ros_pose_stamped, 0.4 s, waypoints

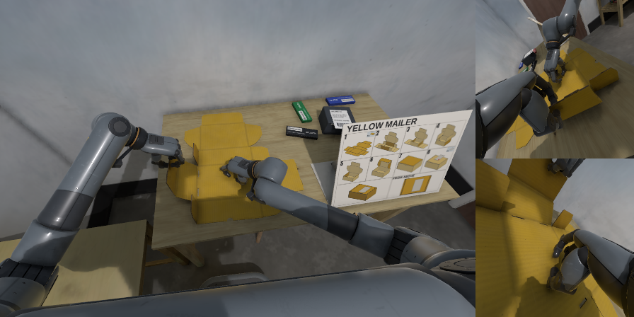R 502 -29 5, 15 14 -98, 69 70 21, 9, tips 17 28 106, 26 64 109, 6 44 75, -13 40 67. L 503 165 117, 0 -7 -100, -11 99 -7, 0, tips 18 -28 110, 24 -43 104, 6 -44 65, -13 -42 57. Base. Head -6 54. Camera 119 -7 663, 58 -6 -81, -10 -99 0
right_pose: {position: {x: 0.5018, y: -0.0286, z: 0.0047}, orientation: {x: 0.378, y: 0.920, z: 0.095, w: 0.042}}
right_gripper: {position: 0.0093}
right_thumb: {thumb_x: 0.0175, thumb_y: 0.0282, thumb_z: 0.1061}
right_index: {index_x: 0.0255, index_y: 0.0641, index_z: 0.1085}
right_middle: {middle_x: 0.0056, middle_y: 0.0440, middle_z: 0.0751}
right_ring: {ring_x: -0.0131, ring_y: 0.0405, ring_z: 0.0668}
left_pose: {position: {x: 0.5031, y: 0.1647, z: 0.1175}, orientation: {x: 0.056, y: -0.998, z: 0.036, w: 0.001}}
left_gripper: {position: 0.0000}
left_thumb: {thumb_x: 0.0177, thumb_y: -0.0282, thumb_z: 0.1103}
left_index: {index_x: 0.0236, index_y: -0.0425, index_z: 0.1038}
left_middle: {middle_x: 0.0056, middle_y: -0.0443, middle_z: 0.0647}
left_ring: {ring_x: -0.0134, ring_y: -0.0418, ring_z: 0.0572}
base: {forward: 0.0000, left: 0.0000, turn_left: 0.000}
head: {pan: -0.100, tilt: 0.949}

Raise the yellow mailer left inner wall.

right_pose: {position: {x: 0.5020, y: -0.0300, z: -0.0075}, orientation: {x: 0.379, y: 0.920, z: 0.097, w: 0.041}}
right_gripper: {position: 0.0119}
right_thumb: {thumb_x: 0.0174, thumb_y: 0.0260, thumb_z: 0.1082}
right_index: {index_x: 0.0254, index_y: 0.0642, index_z: 0.1086}
right_middle: {middle_x: 0.0056, middle_y: 0.0440, middle_z: 0.0752}
right_ring: {ring_x: -0.0131, ring_y: 0.0404, ring_z: 0.0660}
left_pose: {position: {x: 0.5061, y: 0.1213, z: 0.1401}, orientation: {x: 0.056, y: -0.998, z: 0.036, w: 0.003}}
left_thumb: {thumb_x: 0.0206, thumb_y: -0.0491, thumb_z: 0.0963}
left_index: {index_x: 0.0226, index_y: -0.0285, index_z: 0.0923}
left_middle: {middle_x: 0.0056, middle_y: -0.0443, middle_z: 0.0643}
left_ring: {ring_x: -0.0133, ring_y: -0.0420, ring_z: 0.0568}
base: {forward: -0.0001, left: 0.0000, turn_left: 0.000}
